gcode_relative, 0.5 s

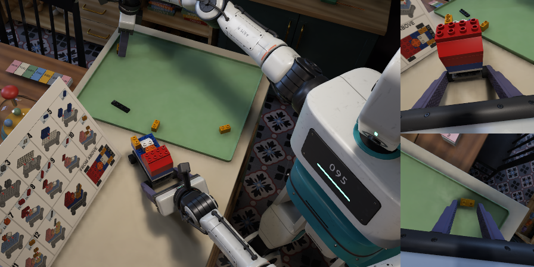R 239 -847 22, 17 -10 -98, -51 -86 0, 48. L 372 -330 20, -1 -77 -64, -100 1 0, 89. Base. Camera 658 230 1110, -34 -48 -81, -85 52 5

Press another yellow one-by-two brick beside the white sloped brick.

T1 G91 G1 X0.0 Y0.0 Z0.0 A0.0 B0.0 C0.0 S9.9
T2 G91 G1 X0.0 Y0.0 Z0.0 A0.0 B0.0 C0.0 S79.7
